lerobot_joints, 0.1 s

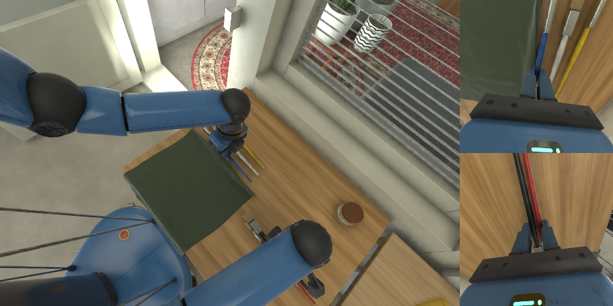R joints 11 3 87 0 -90 -101, 446 -285 48, 0 1 -100, -100 0 0, 25. L joints -25 25 57 0 -81 -66, 531 5 50, 1 0 -100, 100 -1 1, 10. Torso joints 785. Base. Camera 293 -200 679, 35 27 -90, 76 -65 9
{"right_j1.pos": 11.0, "right_j2.pos": 2.9, "right_j3.pos": 86.9, "right_j4.pos": 0.4, "right_j5.pos": -90.0, "right_j6.pos": -101.0, "right_grip.pos": 26, "left_j1.pos": -25.1, "left_j2.pos": 25.0, "left_j3.pos": 56.6, "left_j4.pos": 0.0, "left_j5.pos": -81.2, "left_j6.pos": -65.6, "left_grip.pos": 11, "t1.pos": 785.1, "forward.pos": 0.0, "left.pos": 0.0, "turn_left.pos": 0.0}

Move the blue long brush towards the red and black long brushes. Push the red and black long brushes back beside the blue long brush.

{"right_j1.pos": 10.2, "right_j2.pos": 1.8, "right_j3.pos": 90.2, "right_j4.pos": 0.4, "right_j5.pos": -92.2, "right_j6.pos": -100.3, "right_grip.pos": 22, "left_j1.pos": -26.4, "left_j2.pos": 22.1, "left_j3.pos": 62.1, "left_j4.pos": 0.0, "left_j5.pos": -83.9, "left_j6.pos": -64.3, "left_grip.pos": 0, "t1.pos": 785.1, "forward.pos": 0.0, "left.pos": 0.0, "turn_left.pos": 0.0}
